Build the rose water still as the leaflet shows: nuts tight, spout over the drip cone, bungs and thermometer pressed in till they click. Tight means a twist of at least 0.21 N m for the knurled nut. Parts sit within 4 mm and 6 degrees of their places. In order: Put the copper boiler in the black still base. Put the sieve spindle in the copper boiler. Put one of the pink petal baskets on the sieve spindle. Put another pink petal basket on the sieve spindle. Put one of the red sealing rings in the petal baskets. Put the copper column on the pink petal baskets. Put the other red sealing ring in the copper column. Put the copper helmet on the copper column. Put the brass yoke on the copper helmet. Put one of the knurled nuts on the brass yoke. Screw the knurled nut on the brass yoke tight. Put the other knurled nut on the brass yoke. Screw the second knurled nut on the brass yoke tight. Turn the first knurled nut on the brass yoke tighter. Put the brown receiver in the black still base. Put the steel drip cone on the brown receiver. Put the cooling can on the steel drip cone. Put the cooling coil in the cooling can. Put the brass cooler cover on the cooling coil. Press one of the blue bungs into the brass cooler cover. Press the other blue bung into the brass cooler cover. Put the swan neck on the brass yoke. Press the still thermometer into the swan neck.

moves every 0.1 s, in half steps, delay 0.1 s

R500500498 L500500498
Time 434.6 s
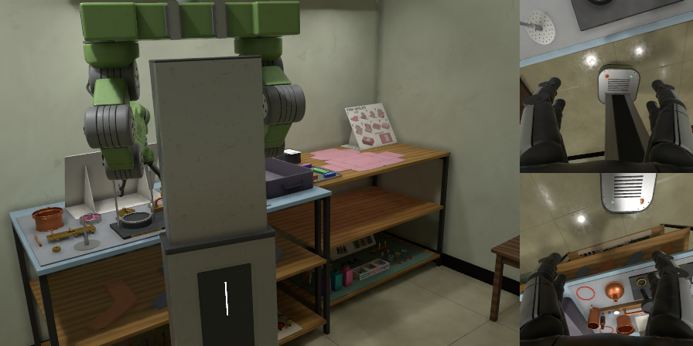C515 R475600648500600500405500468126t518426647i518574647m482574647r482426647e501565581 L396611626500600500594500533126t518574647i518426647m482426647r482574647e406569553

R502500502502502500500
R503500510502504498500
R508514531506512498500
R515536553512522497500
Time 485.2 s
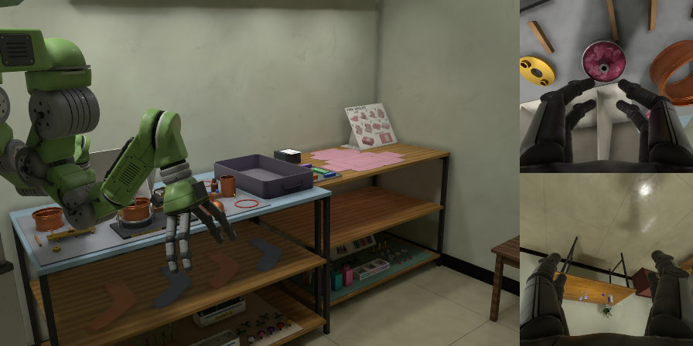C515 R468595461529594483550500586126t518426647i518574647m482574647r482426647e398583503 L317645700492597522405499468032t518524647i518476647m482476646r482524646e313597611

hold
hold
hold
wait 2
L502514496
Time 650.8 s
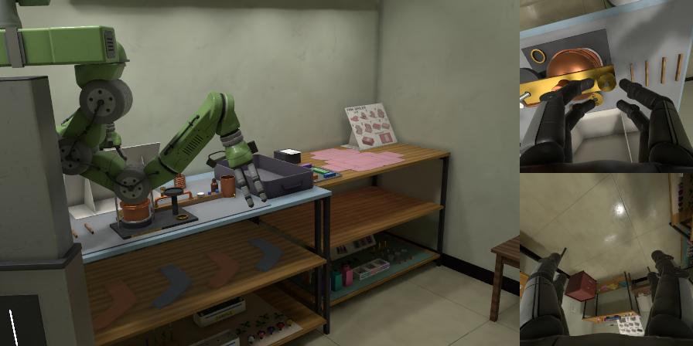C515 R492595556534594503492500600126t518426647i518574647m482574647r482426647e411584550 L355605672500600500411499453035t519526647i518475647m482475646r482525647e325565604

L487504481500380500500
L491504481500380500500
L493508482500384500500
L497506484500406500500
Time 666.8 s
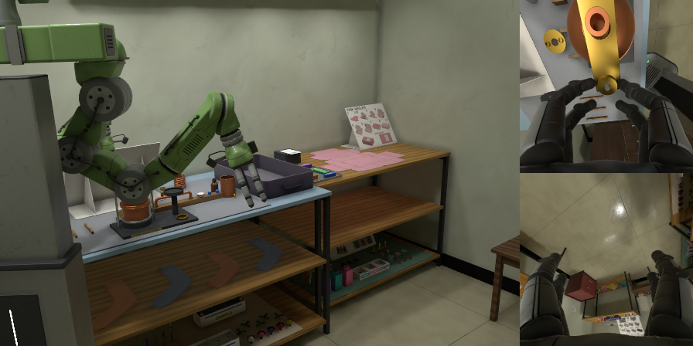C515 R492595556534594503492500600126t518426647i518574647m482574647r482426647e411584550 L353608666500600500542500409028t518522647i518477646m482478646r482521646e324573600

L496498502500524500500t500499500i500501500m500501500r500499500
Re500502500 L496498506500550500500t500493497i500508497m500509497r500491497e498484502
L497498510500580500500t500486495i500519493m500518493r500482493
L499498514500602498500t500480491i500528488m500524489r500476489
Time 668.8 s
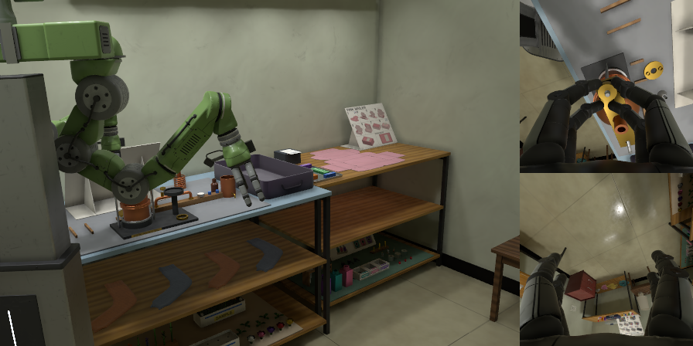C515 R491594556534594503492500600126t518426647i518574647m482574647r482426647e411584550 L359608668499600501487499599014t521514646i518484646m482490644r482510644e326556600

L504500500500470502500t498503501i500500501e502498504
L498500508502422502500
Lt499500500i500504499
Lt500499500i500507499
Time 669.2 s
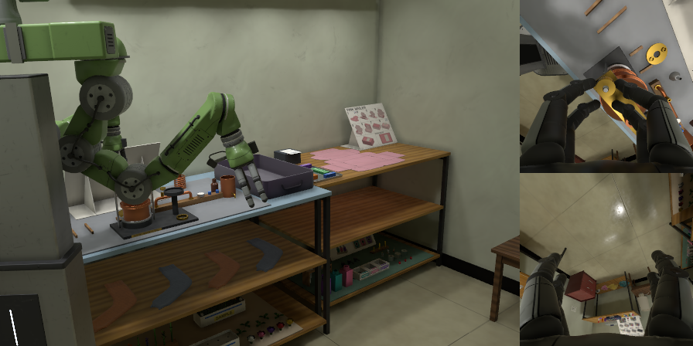C515 R493595556534594503492500600126t518426647i518574647m482574647r482426647e412584550 L361608668498600501500499600026t518519647i518476648m482483646r482516646e327556600

Li500508498
Lt500503500i500504498m500495501r500506501
Lt500508499i500501497m500492500r500510500
Lt500509499m500493500r500512500
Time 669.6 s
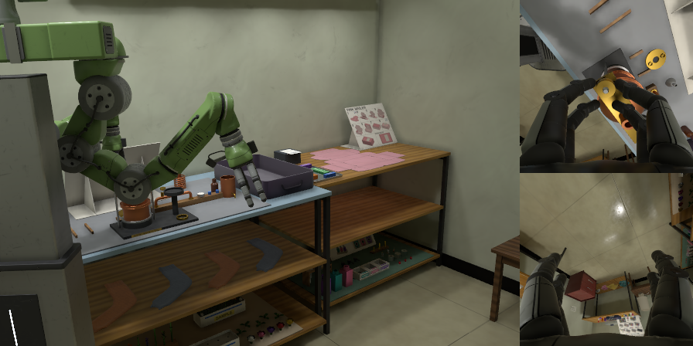C515 R492595556534594503492500600126t518426647i518574647m482574647r482426647e412584550 L360608668499600501497499600026t518519647i518477648m482482646r482517646e327556600

Lt500504500i500501498r500511501
L500500498i500501498r500508501
Lt500498500
L498500496500492500500i500499500
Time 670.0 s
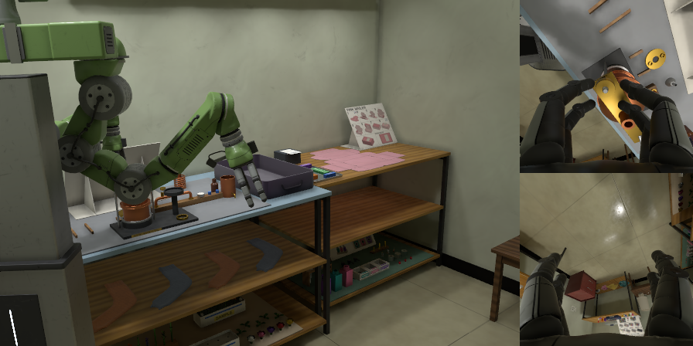C515 R492595556534594503492500600126t518426647i518574647m482574647r482426647e412584550 L361608668499600501497499600034t518526647i518476646m482475646r482528646e327556600

L498498498500470500500i500499501r500502501
L496494504500442500500r500501500
L493490510500410500500i500499501r500499500
L491488512500388500500r500496500
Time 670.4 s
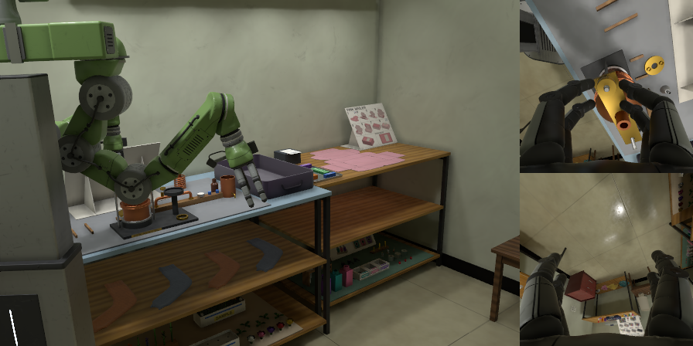C515 R493595556534594503492500600126t518426647i518574647m482574647r482426647e412584550 L361607669499600501476499597033t518525646i518475646m482475646r482530647e327557601

L491490510500380498500r500496500
L490492507500378498500
L484496505500378500500r500498500
L480498503500378500500
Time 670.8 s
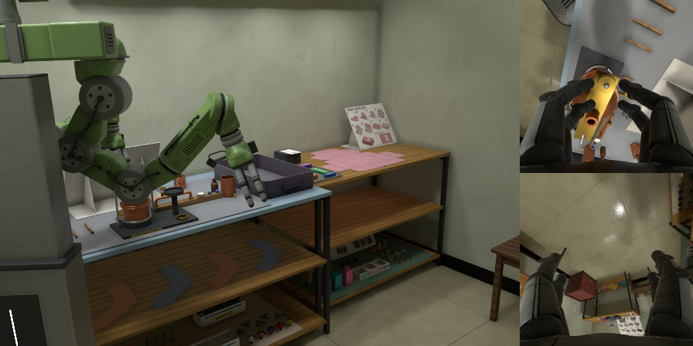C515 R492595556534594503492500600126t518426647i518574647m482574647r482426647e412584550 L359606671499600500412499548034t518525646i518475646m482475646r482526647e327560604

L480500501500378500500e492518504
L480500497500378500500e492516498
L481496491502378500500e490510491
L485496487502378500500e491506487
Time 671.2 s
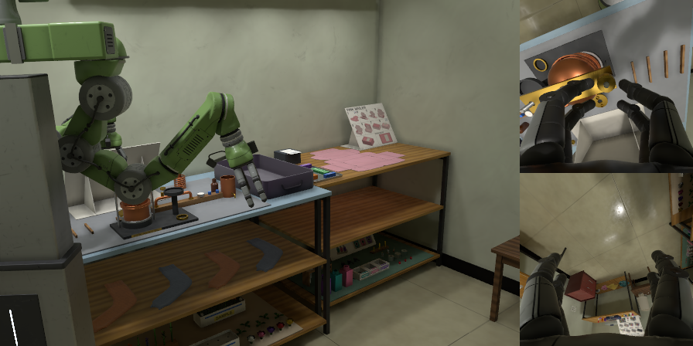C515 R492595556534594503492500600126t518426647i518574647m482574647r482426647e412584550 L356606672499600499407499464034t518525646i518475646m482475646r482525647e325564604

L487498483500378500500e491504489
L489504481500378500500e493508488
L493506480500378500500e495516486
L495508480500384500500e499520486
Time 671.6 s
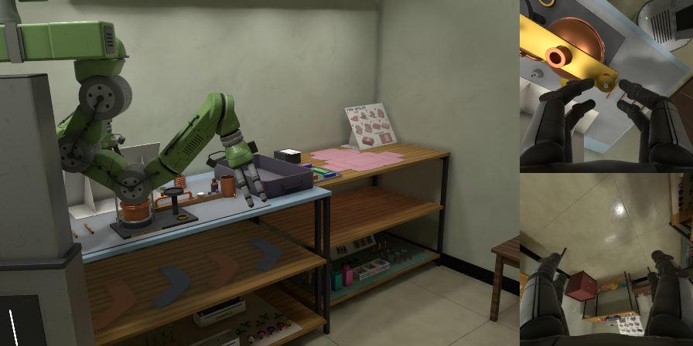C515 R492595556534594503492500600126t518426647i518574647m482574647r482426647e412584550 L353606669500600500467500405034t518525646i518475646m482475646r482525647e324566602

Re502500500 L499506484500406500500e500520494
L501502488500434500500
L500500494500468500500
L498500496500490500500
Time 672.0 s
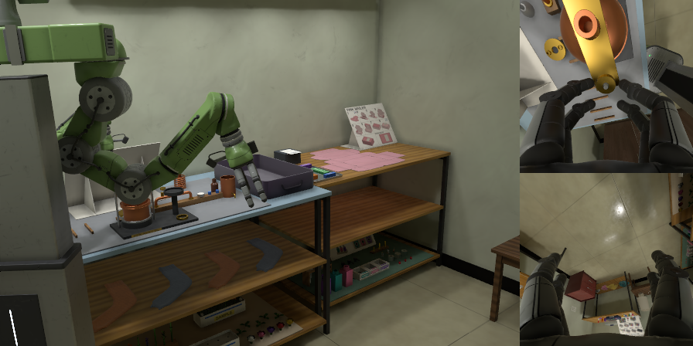C515 R492595556534594503492500600126t518426647i518574647m482574647r482426647e412584550 L353607666500600500534500406034t518525646i518475646m482475646r482525647e323570600

hold
L498498498
Lt500497500i500504500m500504500r500496500
L498498500500500500500t500496500i500505500m500505500r500495500
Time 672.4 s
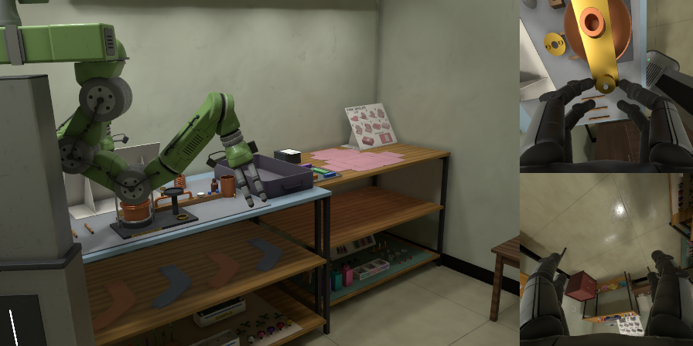C515 R492595556534594503492500600126t518426647i518574647m482574647r482426647e412584550 L353607666500600500538500408034t518525646i518475646m482475646r482525647e323570599

Lt500496500r500495500
L496498500t500496500i500505500m500505500r500495500
L496498500500508500500t500496500i500505500m500505500r500495500
L496498504500528500500t501500500i500503500m500502500r500498500
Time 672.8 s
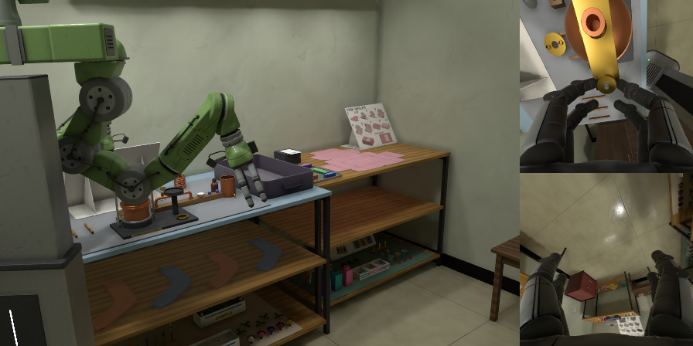C515 R493595556534594503492500600126t518426647i518574647m482574647r482426647e412584550 L353607666500600500538500407025t518521646i518480647m482481646r482519647e323570600

L496498506500554500500t500490497i500515495m500513495r500486495
L497498510500584500500t500481492i500527487m500525488r500474487
L499500514500606498500t500476489i500532483m500530484r500470483
L503498516500616498500t500479490i500530484m500519489r500481489
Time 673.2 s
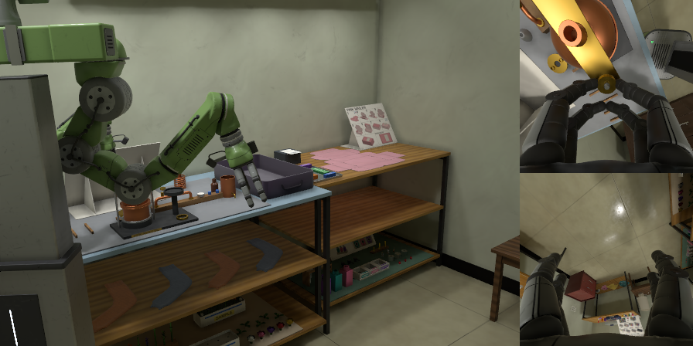C515 R492595556534594503492500600126t518426647i518574647m482574647r482426647e412584550 L353607668499600499493499400020t518518646i518482646m482494642r482505642e323568601

L505498514502618500500t500479491i500529486m500516492r500484492
L509498513502616500500t500480492i500528487m500515493r500485493
L512498509500616500500t500481492i500527488m500514493r500486493e506472504
Re498500500 L512498505500616498500t500482493i500526489m500513494r500487494e506468504
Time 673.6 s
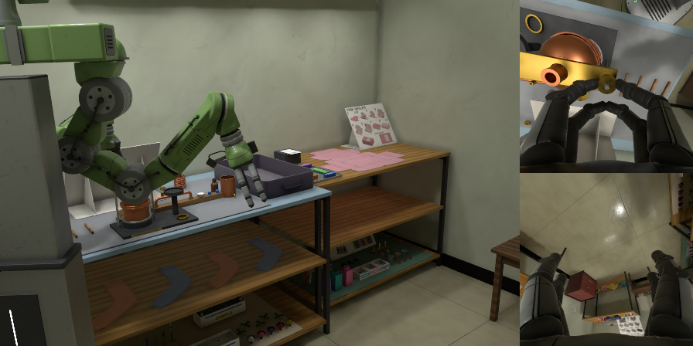C515 R492595556534594503492500600126t518426647i518574647m482574647r482426647e412584550 L355607671499600500422499438019t519518646i518483646m482495642r482505642e324563603

L512500503500616498500t499483494i500524490m500511495r500488495
L514498499500618500500t499484494i500523490m500510495r500490495
L514498495502618500500t500486495i501522491m500509496r500491496
L513500491500616500500t500488495i501520492m500507497r500493497
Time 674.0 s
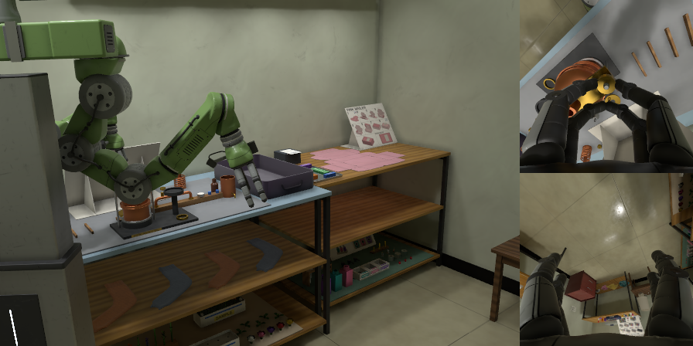C515 R493595556534594503492500600126t518426647i518574647m482574647r482426647e411584550 L358607672499600500401499517020t518518646i518482646m482494642r482505642e326558603

L511498489500616500500t500489496i501517494m500505498r500495498
L509498485500618500500t500490497i501516495m500503499r500497499e502496492
L505498482500618498500t500491497i501515495r500498499e501506490
L503498482500618500500i501514495m500502499r500498499e501510490
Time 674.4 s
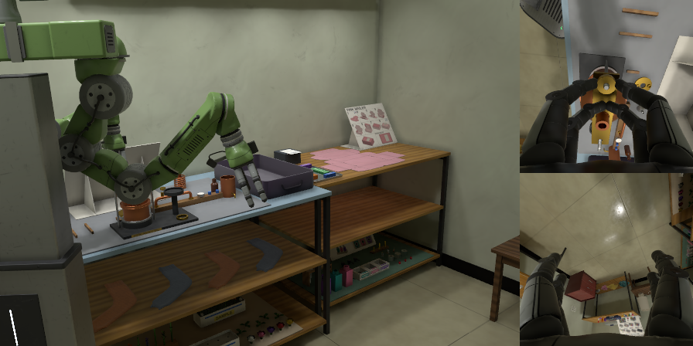C515 R493595556534594503492500600126t518426647i518574647m482574647r482426647e411584550 L361607670500600500446500584020t518518647i518481647m482493643r482506643e327555602

L499498482500618500500t500492497i501512496m500501500r500499500e499504490
L495498482500616500500t500493497i501512496m500499500r500501500e497504488
L493500482500616500500i501511496
L489500483500618500500t500493498i501511496m500499500e495502488
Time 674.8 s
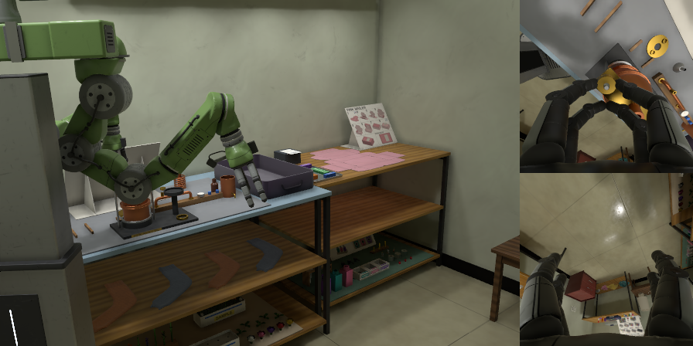C515 R493595556534594503492500600126t518426647i518574647m482574647r482426647e411584550 L361607667500600500526500597021t518518647i518481647m482493643r482507643e326556599

L487500483500618500500i501512496m500501500r500499500e493504488
L485498487500616500500t500490496i501516494m500505498r500495498e493504490
L483498491500616500500t500489496i501515494
L480500495500618500500t500490497i501514495m500503499r500497499e492498494
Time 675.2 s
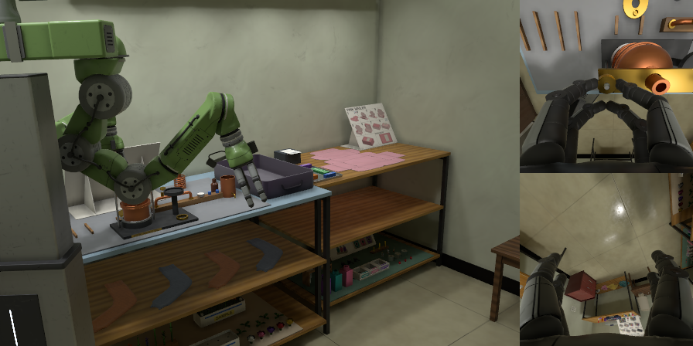C515 R492595556534594503492500600126t518426647i518574647m482574647r482426647e411584550 L359607664500600500589500546021t518519647i518482647m482493643r482507643e325557596

L480500499500618500500i501514495e492506498
L480500501500618500500e494506502
L482498505500610500500t500491497i501512496m500501500r500499500e494500502
L486498505500590500500t500492497i501511496m500500499
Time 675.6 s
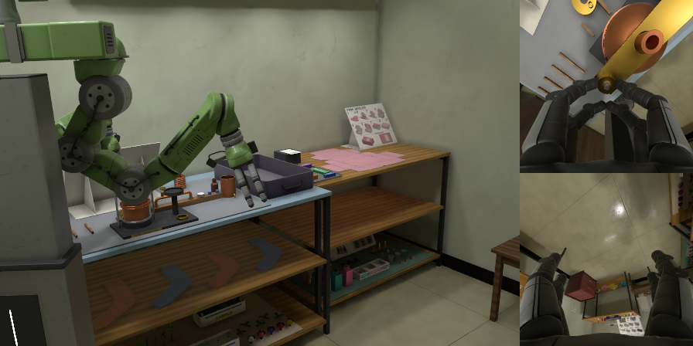C515 R492595556534594503492500600126t518426647i518574647m482574647r482426647e412584550 L356607664500600500594500465021t518519647i518482647m482493643r482507643e323557595

L490498503500564500500t500493497i501510497m500499500r500501500
L492498502500532500500i501509497
L496498500i501510497
Lt500490497i501513496m500503499r500497499
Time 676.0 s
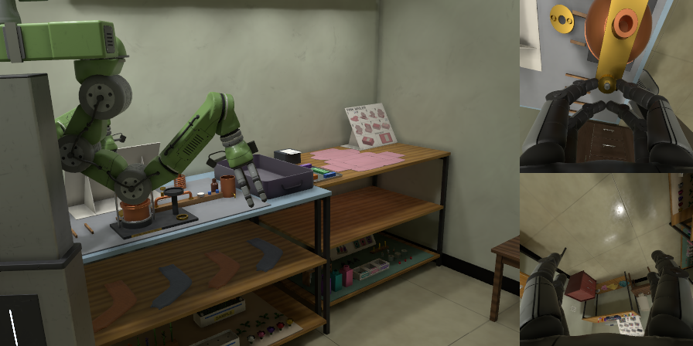C515 R493595556534594503492500600126t518426647i518574647m482574647r482426647e412584550 L354607665500600499574499432021t518520647i518482647m482492643r482508643e322556595

Lt500487495i501516494m500507497r500493497
Lt500491497i501511496m500504498r500496498
Lt500498499i500502499m500500499r500501500
L496498498t500501500i500499500m500498501r500502501
Lt500502500i500498500m500497501r500503501
Lt500502500i500498500m500497501r500503501
Lt500502500i500497500m500496500r500504500
Lt500507500i500493500m500488501r500511501
